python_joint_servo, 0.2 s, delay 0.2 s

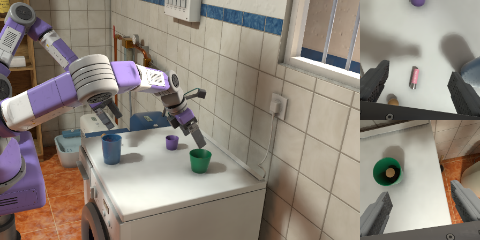R joints 27 47 47 89 100 -50 49, 627 -179 191, 50 0 -86, -1 -100 0, 94. L joints 50 30 39 124 102 -9 14, 474 227 115, 50 -28 -82, -57 -82 -7, 94. Torso joints 268. Camera 71 -1167 699, 42 83 -37, 90 -43 5
right.servo_j([0.474, 0.816, 0.825, 1.554, 1.753, -0.873, 0.863])
right.gripper.move(0.094)
left.servo_j([0.880, 0.522, 0.674, 2.172, 1.773, -0.165, 0.237])
left.gripper.move(0.094)
torso.move(0.268)

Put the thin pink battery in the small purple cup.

right.servo_j([0.474, 0.816, 0.826, 1.553, 1.755, -0.874, 0.861])
left.servo_j([1.087, 0.713, 0.859, 2.127, 1.738, -0.355, 0.130])
